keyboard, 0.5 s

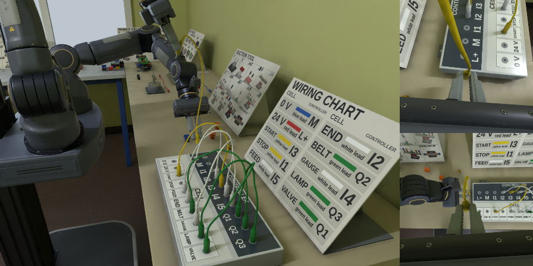R -66 115 807, 39 91 15, 33 1 -94, 11. L -11 395 832, 19 77 -60, -96 1 -28, 10. Base. Camera 1267, 0 42 91, 100 0 0

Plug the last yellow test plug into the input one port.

R> d6 f11 w5 i1 q1 l2 x11 L> d16 r51 w12 x10
